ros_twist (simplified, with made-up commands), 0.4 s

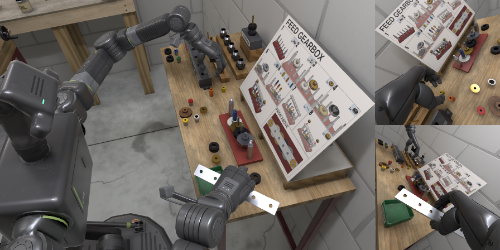R 507 -106 138, 25 28 -93, 62 69 37, 26, tips 15 25 124, 24 66 126, 6 67 125, -10 43 56, -22 42 51. L 545 378 130, 1 -2 -100, -90 44 -2, 27, tips 15 -26 124, 24 -68 125, 6 -68 125, -10 -40 66, -21 -39 59. Base. Camera 404 -448 782, 2 67 -74, 98 -14 -10

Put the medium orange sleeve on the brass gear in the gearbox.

right_twist: {linear: {x: 0.000, y: 0.000, z: 0.000}, angular: {x: 0.00, y: 0.00, z: 0.00}}
right_gripper: {position: 0.011}
right_thumb: {thumb_x: 0.000, thumb_y: 0.000, thumb_z: 0.000}
right_index: {index_x: 0.000, index_y: 0.000, index_z: 0.000}
right_middle: {middle_x: 0.000, middle_y: 0.000, middle_z: 0.000}
right_ring: {ring_x: 0.000, ring_y: 0.000, ring_z: 0.000}
right_little: {little_x: 0.000, little_y: 0.000, little_z: 0.000}
left_twist: {linear: {x: -0.009, y: 0.017, z: -0.137}, angular: {x: 0.02, y: 0.02, z: 0.04}}
left_gripper: {position: 0.027}
left_thumb: {thumb_x: 0.000, thumb_y: 0.000, thumb_z: 0.000}
left_index: {index_x: 0.000, index_y: 0.000, index_z: 0.000}
left_middle: {middle_x: 0.000, middle_y: 0.000, middle_z: 0.000}
left_ring: {ring_x: 0.000, ring_y: 0.000, ring_z: 0.000}
left_little: {little_x: 0.000, little_y: 0.000, little_z: 0.000}
cmd_vel: {linear: {x: 0.000, y: 0.000}, angular: {z: 0.000}}
